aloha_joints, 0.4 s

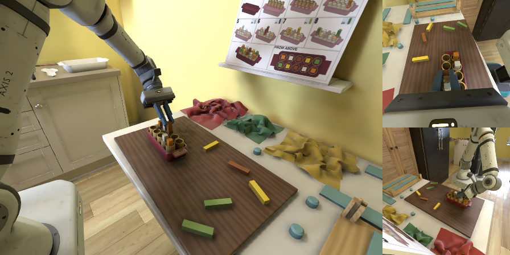R joints -41 32 99 -37 83 141, 486 196 110, 6 -73 -68, -100 -9 1, 15. Torso joints 405. Camera 285 -316 404, 43 75 -51, 87 -50 1
[-0.715, 0.553, 1.732, -0.638, 1.452, 2.469, 0.14, 0.405]

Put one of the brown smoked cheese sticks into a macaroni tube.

[-0.715, 0.581, 1.744, -0.641, 1.418, 2.493, 0.10, 0.405]
